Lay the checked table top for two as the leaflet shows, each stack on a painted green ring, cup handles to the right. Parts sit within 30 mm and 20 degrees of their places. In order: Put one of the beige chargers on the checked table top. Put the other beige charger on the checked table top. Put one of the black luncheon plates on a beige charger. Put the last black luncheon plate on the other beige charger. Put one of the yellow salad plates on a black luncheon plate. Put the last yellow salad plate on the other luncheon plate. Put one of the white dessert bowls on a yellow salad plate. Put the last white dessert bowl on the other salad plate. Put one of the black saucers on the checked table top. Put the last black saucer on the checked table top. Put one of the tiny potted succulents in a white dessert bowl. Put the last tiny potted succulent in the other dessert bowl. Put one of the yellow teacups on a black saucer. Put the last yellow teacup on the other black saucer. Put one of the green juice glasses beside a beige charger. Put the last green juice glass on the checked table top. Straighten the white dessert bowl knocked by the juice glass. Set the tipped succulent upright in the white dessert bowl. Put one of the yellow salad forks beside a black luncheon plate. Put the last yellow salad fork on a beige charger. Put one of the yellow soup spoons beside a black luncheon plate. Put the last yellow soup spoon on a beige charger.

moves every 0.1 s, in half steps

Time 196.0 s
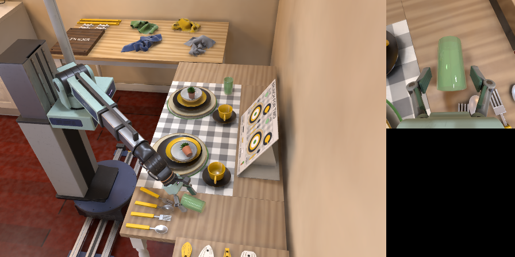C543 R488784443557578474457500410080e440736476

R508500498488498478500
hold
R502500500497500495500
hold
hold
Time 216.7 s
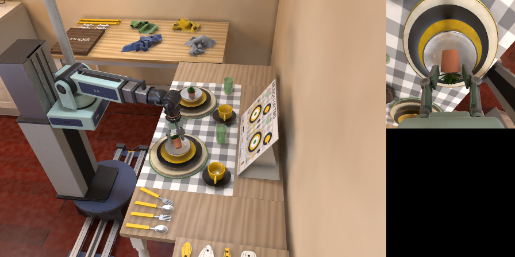C543 R473765518501600499405500468049e449709531

R503498495533534508500
R501498496533532508500
R501498496534532506500
R501498496536532503500
R501498496536532503500
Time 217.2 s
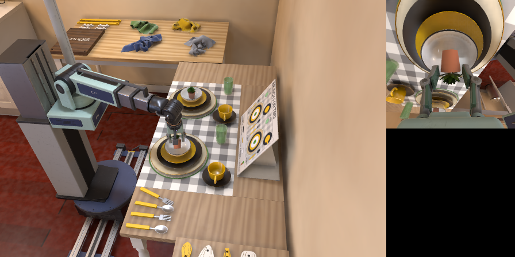C543 R473765518499597524400501492049e453710518

R501500496537530501500
R501500496537530499500
R500502494538528497500
R500502494538528497500
R501502496540528494500
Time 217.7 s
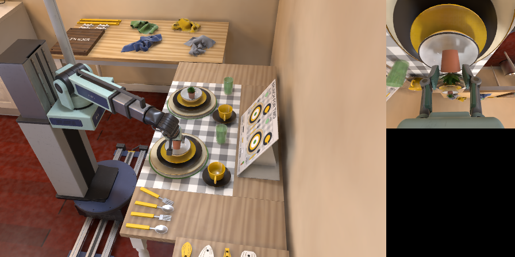C543 R473765516507587550401501514049e450715504

R501502496539526492500
R500502494539526492500
R500504494541524490500
R501506496540524488500
R499506496540522486500
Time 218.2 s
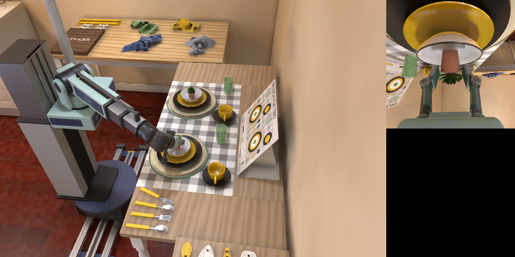C543 R474766516524567570405500532049e442724493

R499506496538520486500
R499504496533518485500
R501504496528516487500
R500510498518510491500
R500516498513506495500
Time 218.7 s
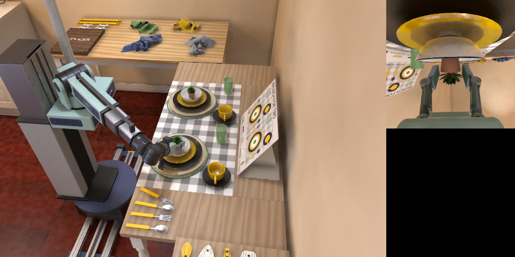C543 R474767515538549579410500543049e435735488

R500520500
R500520500504502499515
R500514500
hold
hold
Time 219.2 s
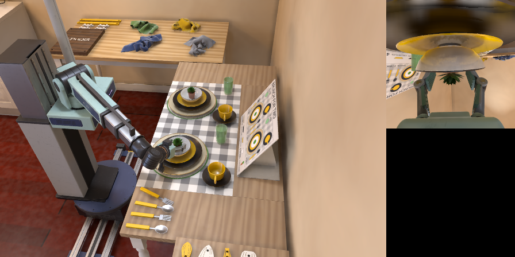C543 R474770515539546580410500544064e434739487

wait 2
R495488489
R488476476498498499500
R482464463493494498500
R480462460487486497500
R481466464480478495500
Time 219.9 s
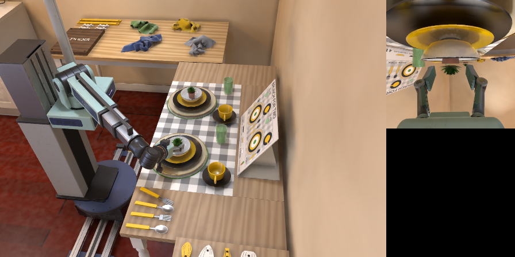C543 R471765510537549579409502541064e434734483

R482474469474472494500
R485482473469468493500
R485486475468468496500
R485490473468468496500
R485492473468468496476
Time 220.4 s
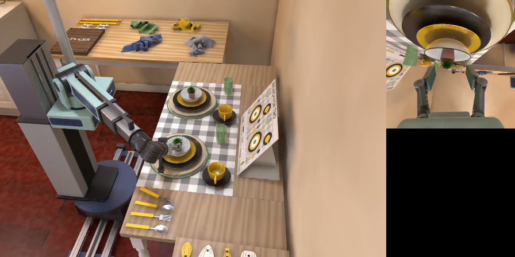C543 R468761504522564573403513518064e438723480

R484494471466468494500
R484496471466468494500
R482498469466468496500
R482500469466468496500
R483500467466468496500
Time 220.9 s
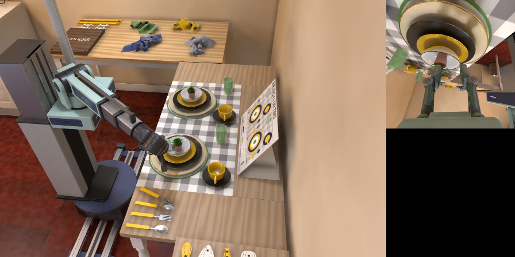C543 R464760497509580559402518491040e441715481

R483500467466468494500
R482500463467466494500
R480502462467466494500
R480502460470466495500
R479506458472464495500
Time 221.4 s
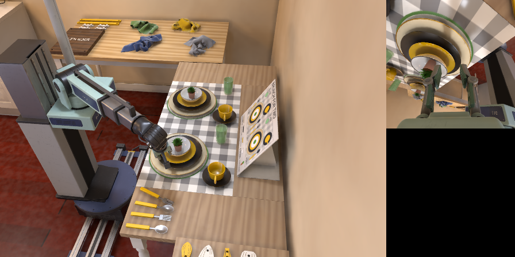C543 R460761489501592540409517463040e442709484

R479508456474462494500
R476510453473462492500
R472514447476460494500
R469518442478460493500
R467526436480458493500
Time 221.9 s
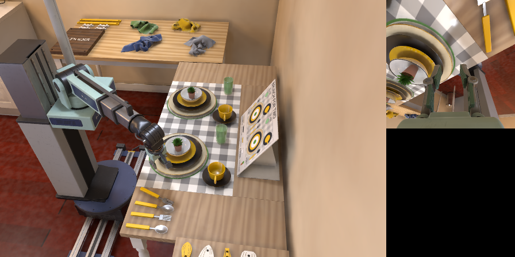C543 R455763479497598522424512436040e439709484

R466534432480458493500
R464544429480458493500
R463550427478460493500
R466550430478466493500
R470544439478472495500
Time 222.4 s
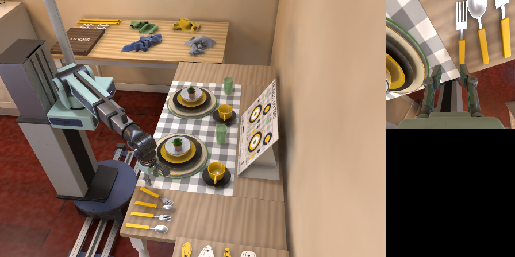C543 R448772464499600506447505415040e432715479

R480530462484482496500
hold
R497504495
hold
hold
hold
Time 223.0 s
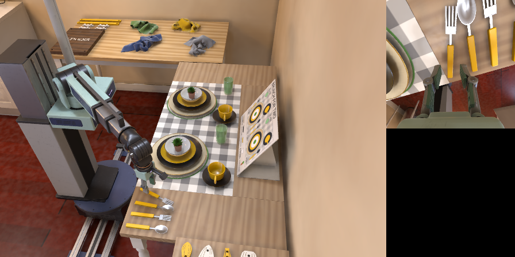C543 R445776459501600500454500411040e429718478

R502530500500506502500
R502556500500510502500
R502566500500510500500
R502554500
R500532502
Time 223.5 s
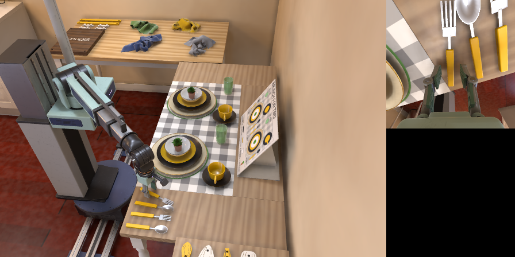C543 R445785459500600500450500414040e430726478

R500516500
hold
hold
R500500500500500500460
hold
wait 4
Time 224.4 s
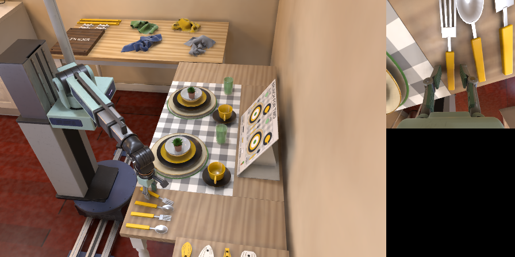C543 R445787459500600500449500414039e429728478

hold
hold
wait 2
R500498500
R500486500
R500470500
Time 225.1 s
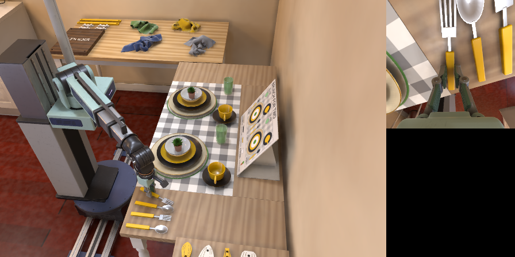C543 R445787459500600500449500414015e429727478

R500452500
R500442500
R500454500
hold
R500492500
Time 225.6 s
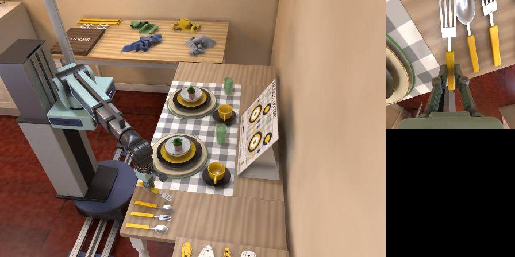C543 R445777459500600500449500414015e429720478

hold
hold
hold
R506476525
R511452551500498500500
R519430582500496500500
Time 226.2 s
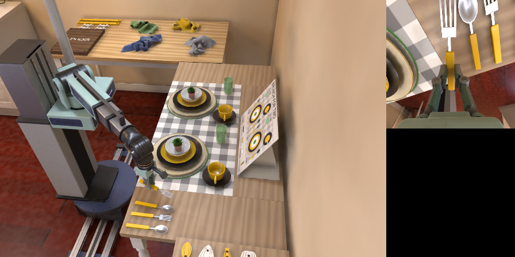C543 R446774462500600500450500414015e430716481

R523424599500494500500
R524428613502492500500
R527436623502492500500
R528448629502494500500
R529456631500494500500
